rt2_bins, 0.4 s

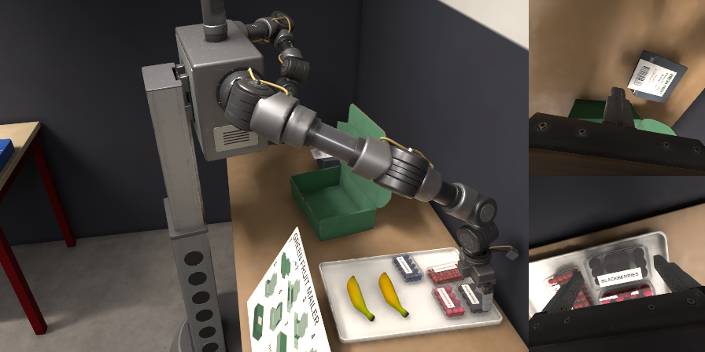R 606 -523 830, 17 -3 -98, -18 -98 0, 110. L 369 269 952, 20 0 -98, 98 0 20, 0. Base. Camera -151 -1258 1835, 20 81 -55, 96 -27 -5

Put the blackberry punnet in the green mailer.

0 128 128 121 128 128 128 1 128 128 128 128 128 128 255 128 128 128
